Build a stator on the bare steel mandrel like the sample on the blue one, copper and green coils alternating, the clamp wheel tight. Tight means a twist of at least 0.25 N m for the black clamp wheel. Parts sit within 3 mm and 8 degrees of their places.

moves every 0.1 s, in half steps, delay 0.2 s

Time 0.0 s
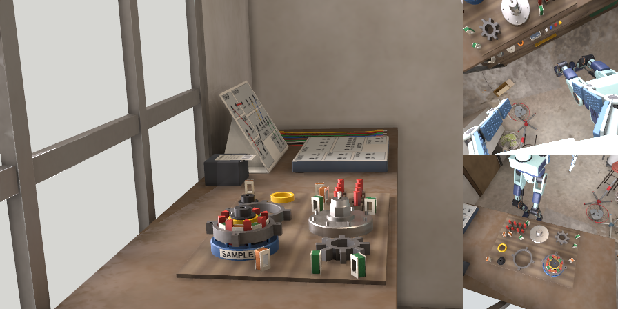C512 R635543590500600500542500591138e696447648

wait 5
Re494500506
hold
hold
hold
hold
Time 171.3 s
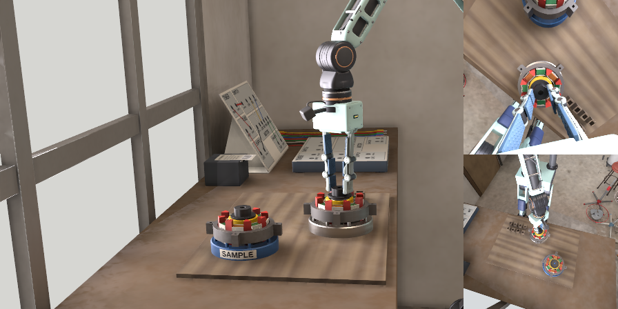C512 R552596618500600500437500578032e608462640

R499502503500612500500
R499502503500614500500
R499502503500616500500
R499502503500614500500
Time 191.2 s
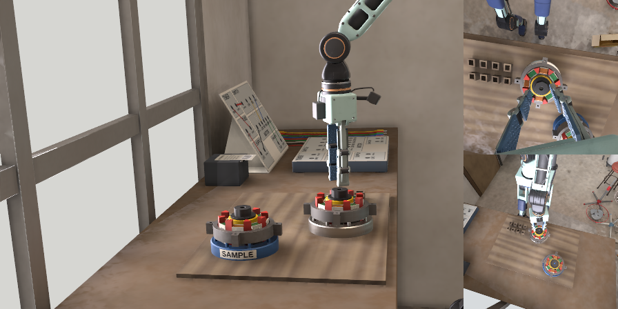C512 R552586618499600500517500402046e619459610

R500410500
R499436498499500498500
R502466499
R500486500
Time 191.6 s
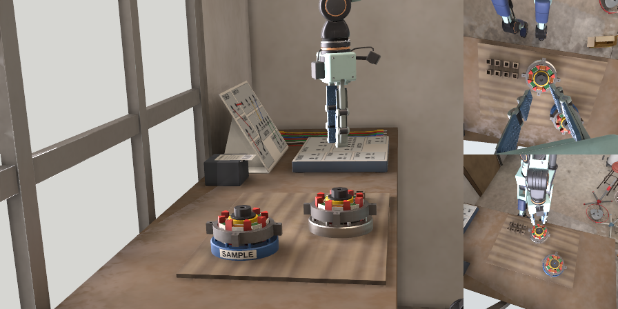C512 R552567618499600500517500401046e629454616

hold
hold
hold
hold
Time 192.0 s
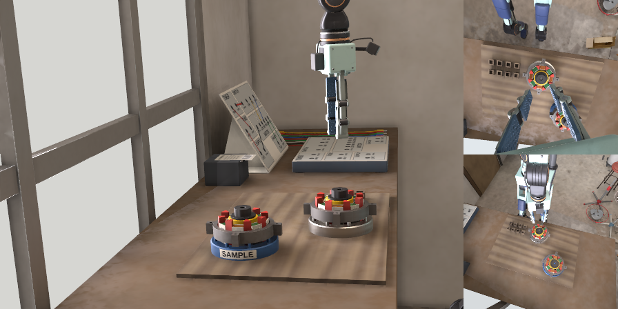C512 R552565618500600500517500402046e630453616

hold
hold
hold
hold
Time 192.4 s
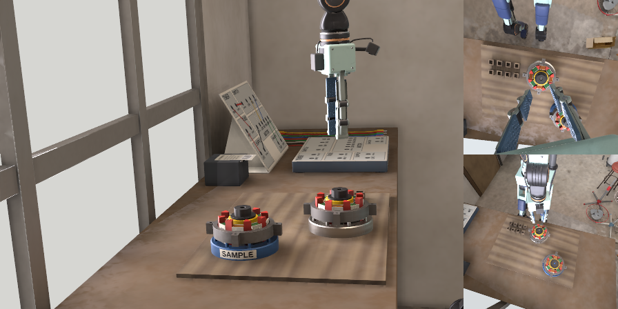C512 R552565618500600500517500402046e630453616

hold
hold
hold
hold
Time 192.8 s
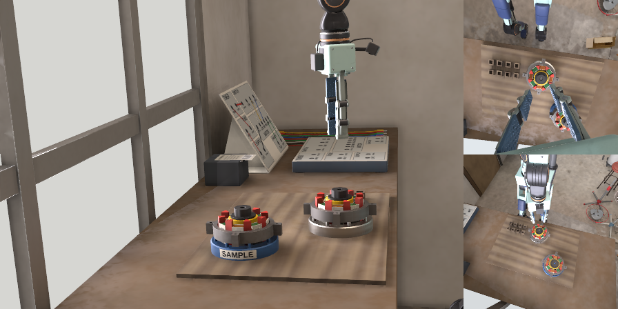C512 R552565618500600500517500402046e630453616

done
